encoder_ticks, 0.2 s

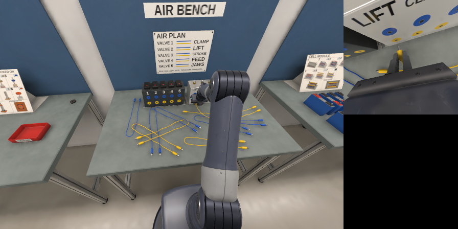R joints 12 49 72 13 30 -22, 689 -110 55, 50 1 -86, 0 -100 -1, 13. Torso joints 480. Base. Camera 21 144 657, 69 -8 -72, -11 -99 0
2188,2605,2867,2198,2391,1800,13,480,0,0,2048

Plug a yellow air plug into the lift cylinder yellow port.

2183,2614,2851,2179,2390,1823,0,480,0,0,2048
